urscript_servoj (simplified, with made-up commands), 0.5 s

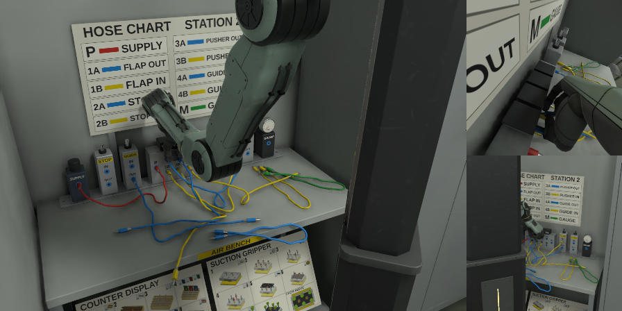R joints 39 25 76 -25 -91 104, 508 -448 90, 35 -5 -93, -73 -65 -24, 0, tips 10 44 126, 26 69 130, 8 54 76, -14 51 67. Torso joints 761. Base. Camera -57 642 733, 28 -84 -46, -95 -32 0
servoj([0.6787, 0.4278, 1.3329, -0.4445, -1.5937, 1.8085])
rq_move(255)
set_thumb([0.010, 0.044, 0.126])
set_index([0.026, 0.069, 0.130])
set_middle([0.008, 0.054, 0.076])
set_ring([-0.014, 0.051, 0.067])
set_torso([0.761])
set_base([0.000, 0.000, 0.0000])

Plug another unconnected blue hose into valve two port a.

servoj([0.6897, 0.3942, 1.3886, -0.4169, -1.5984, 1.8001])
rq_move(242)
set_thumb([0.022, 0.039, 0.129])
set_index([0.024, 0.074, 0.130])
set_middle([0.008, 0.053, 0.088])
set_ring([-0.014, 0.049, 0.079])
set_base([0.000, 0.000, 0.0003])
